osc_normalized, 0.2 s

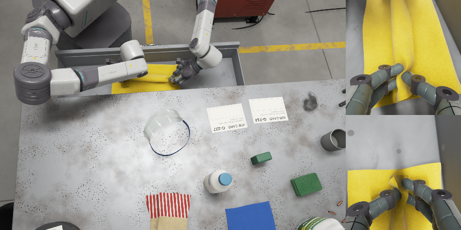R 397 -157 32, -28 -15 -95, -66 75 7, 0, tips 0 -9 144, 12 5 147, -12 6 145. L 595 -6 32, -44 -40 -80, -52 84 -13, 0, tips 0 6 143, 12 -8 146, -12 -11 145. Camera 884 -501 1154, -15 30 -94, 78 63 8

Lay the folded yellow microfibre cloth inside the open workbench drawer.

[0.000, 0.000, 0.000, 0.000, 0.000, 0.000, 1.00, 0.000, -0.101, 0.052, 0.000, 0.106, 0.044, 0.000, 0.101, 0.037, 0.000, 0.000, 0.000, 0.000, 0.000, 0.000, 0.57, 0.000, 0.128, 0.016, 0.000, -0.121, 0.018, 0.000, -0.124, 0.028]
